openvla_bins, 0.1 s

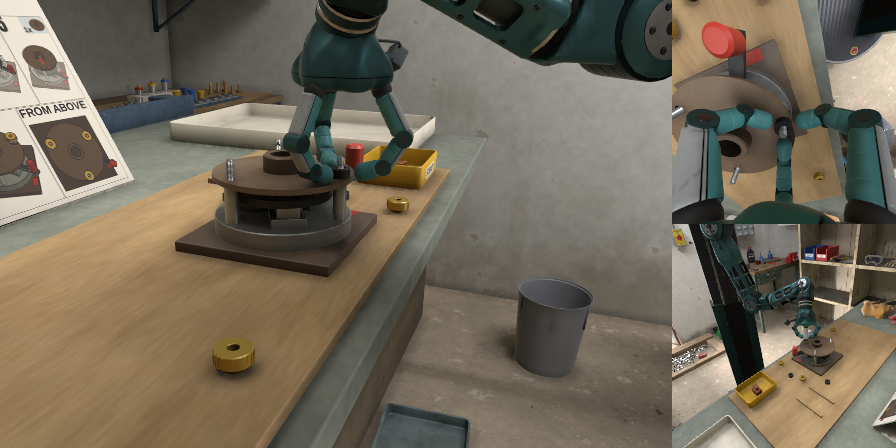R 4 -47 582, -2 94 33, 34 32 -88, 30, tips 0 -23 136, 20 12 136, -20 12 136. Base. Camera 237, 2 -94 -34

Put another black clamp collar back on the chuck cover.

128 126 127 128 128 128 52 128 128 128 128 128 128 128 128 128 128 128 128
